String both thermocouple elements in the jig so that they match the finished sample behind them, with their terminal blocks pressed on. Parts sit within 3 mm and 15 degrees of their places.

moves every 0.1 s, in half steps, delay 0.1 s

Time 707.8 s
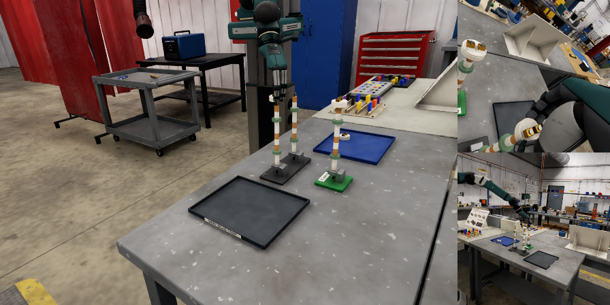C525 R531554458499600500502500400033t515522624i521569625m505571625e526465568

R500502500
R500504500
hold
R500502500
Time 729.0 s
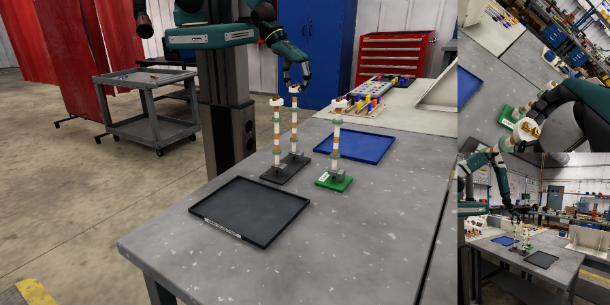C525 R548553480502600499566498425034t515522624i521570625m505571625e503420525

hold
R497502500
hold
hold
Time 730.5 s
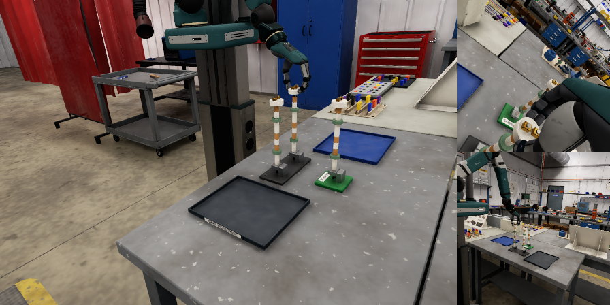C525 R548555480502600499566498425034t516521624i521570625m505571625e503421524

hold
hold
R499500501t500514497i500491498m500495499
R499502501t501518496i500489497m500494498
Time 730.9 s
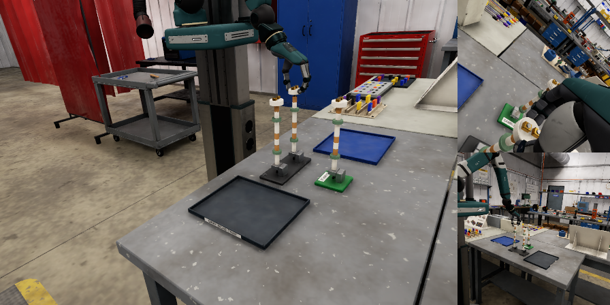C525 R548555480502600499566498425033t515522624i521570625m505571625e503421524

Rt501518496
R500502500t501518496i499488497m500493498
R500504500
R500504500
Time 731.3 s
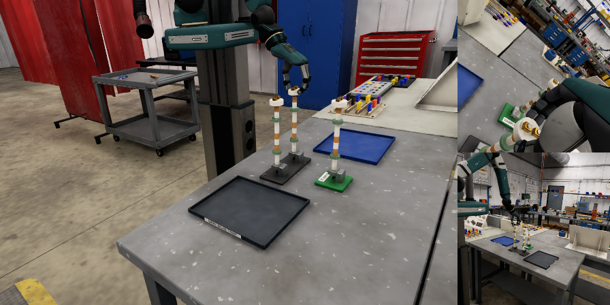C525 R548555480502600499566498425033t515522624i521569625m505570625e504421524

R500504500
R499504501
R499504501
R500504500
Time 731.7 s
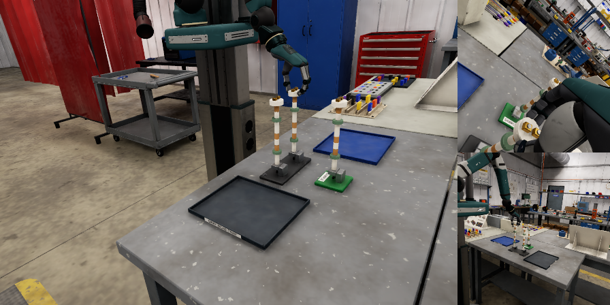C525 R548556480502600499566498425033t515522624i521569625m505570625e504422523

R500504500
hold
R499504501t502521495i500488497
Rt502524494i500486497m500492498
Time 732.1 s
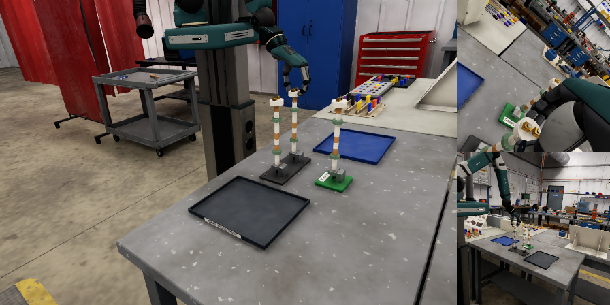C525 R548557480502600499566498425032t515522624i521569625m504570625e504422523

Rt502526493i500484496
Rm500491497
hold
hold
R499502499
R499500499
hold
R497500500
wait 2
R499498499t502519495i498488497m500493498
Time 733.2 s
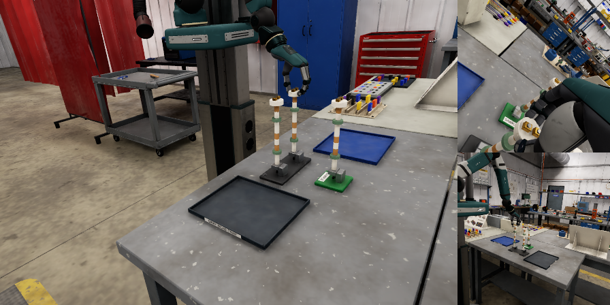C525 R548556480502600499566498425032t515523624i522569625m504570625e504422523

R499496499t502514497i498491498m500495499
R499494499t501511498i498493498m500496499
R500492500t501509498i499494498m500497499
Rt500507499i500495499
Rt500506499i500496499
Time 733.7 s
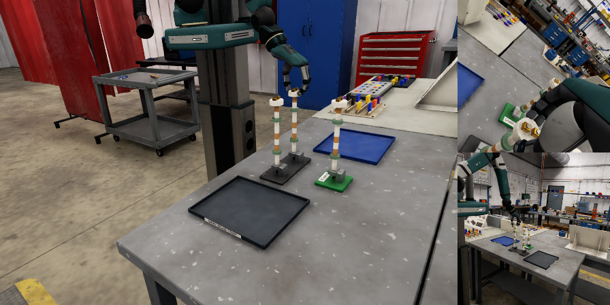C525 R548556480502600500566499425034t515521625i521570625m504571626e504422524

Rt500505499m501498499
Ri500497499
R497496500t500504500i500498500
Rt500502500i500499500m500499500
Rt500499500i500501500m499501500
Rt500497500i500503500m499503500
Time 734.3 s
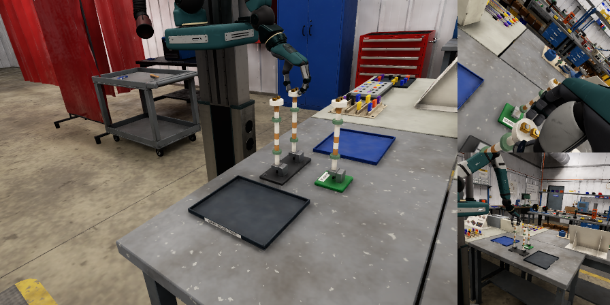C525 R548555480502600499566498425036t515520625i521571625m504571626e504421524

Rt500495500i500505500m499505500
Rt500490500i500511500m500511500
hold
Rt500495500
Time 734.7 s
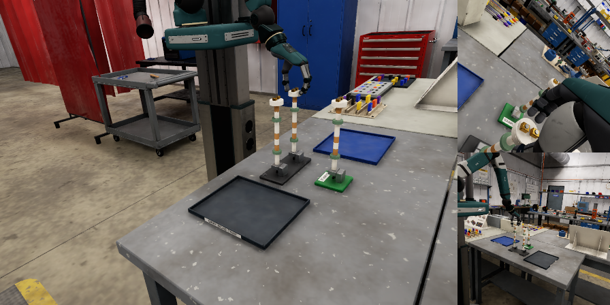C525 R548555480502600499566498425054t515512625i521581625m504581626e503421524

hold
hold
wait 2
R500486500i500501500
R500470500t500499499i500502500m500502499
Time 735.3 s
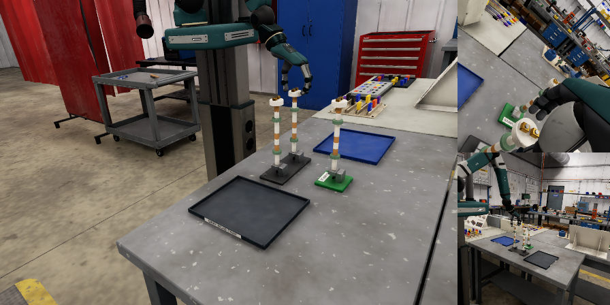C525 R548554480502600499566498425058t515510625i521583625m504583626e503420525

R500456500
R501446501t500498500i500502500m500502500
R506440509501496501500
R513440521501494501500t500498500i500502500m500502500
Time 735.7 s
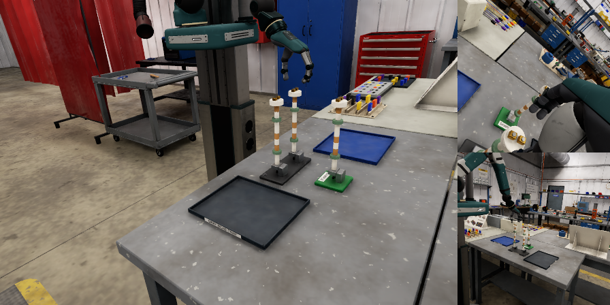C525 R548543481501600499566499425062t515508624i521585625m504585625e498413531

R521452536501490501500t500498500
R529462550500486500500t500497500i500503500m500503500
R535470555500484500500t500498500m500502500
R536474557501484501500t500498500i500503500m500502500
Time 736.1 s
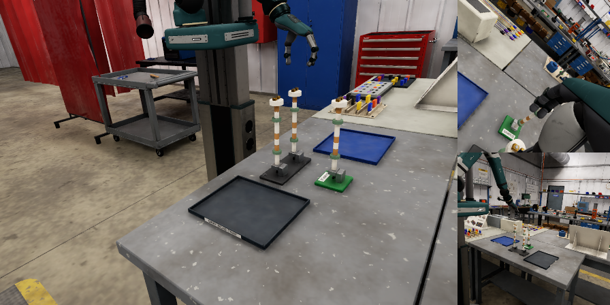C525 R554534490501600499573499432067t515506624i522588625m504588625e495408540

R536474557501484501500
R536474557501484501500t500498500i500502500m500502500
R532478553500486500500
R529482544500488500500t500498500
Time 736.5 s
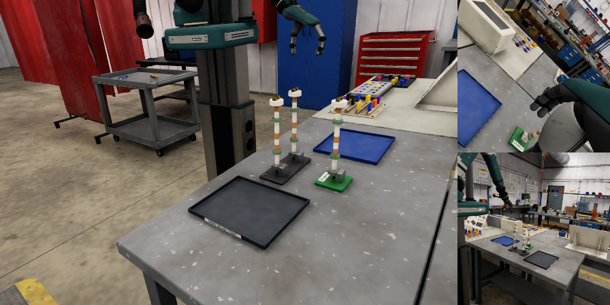C525 R561529501500600499581500441071t515504624i522590625m504590625e494405546

R521486533501492499500
R514490523503496500500
R507496513
R504498507500498500500
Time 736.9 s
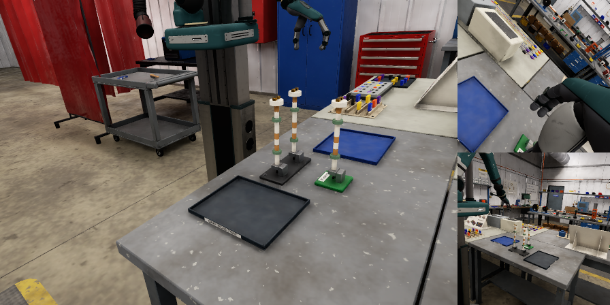C525 R564527506500600500583500444072t515503624i522590625m504590625e494404549

R501500501
hold
R500500500
hold
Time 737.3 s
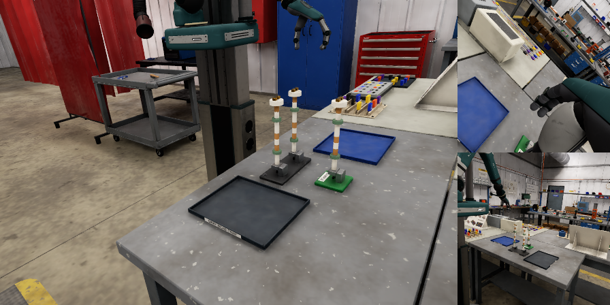C525 R564527506500600500583500444072t515503624i522590625m504590625e494404549

hold
hold
hold
hold
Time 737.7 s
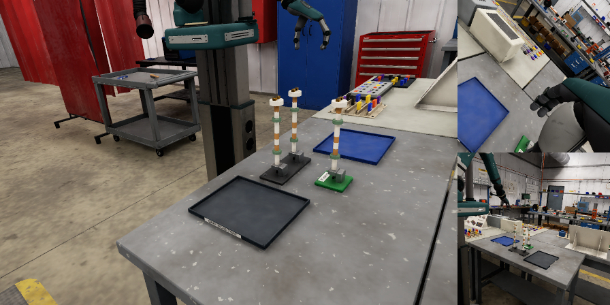C525 R564527506500600500583500444072t515503624i522590625m504590625e494404549

hold
hold
hold
hold
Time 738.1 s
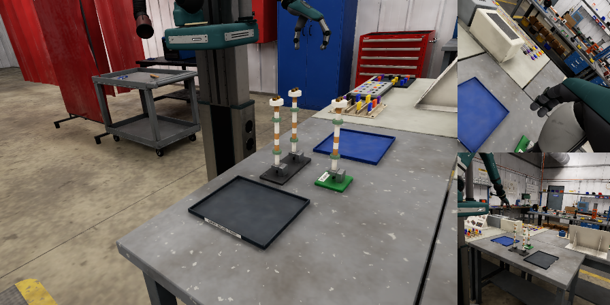C525 R564527506500600500583500444072t515503624i522590625m504590625e494404549

done
